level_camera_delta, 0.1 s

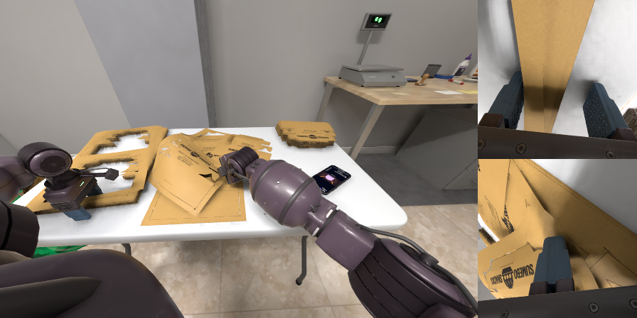R -48 397 448, -36 72 60, 36 70 -62, 0. L -448 398 296, 0 100 1, 17 1 -99, 66. Camera 415, 0 60 80, 100 0 0

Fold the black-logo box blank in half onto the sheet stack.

R500506500499500500501 L500500501499500500500
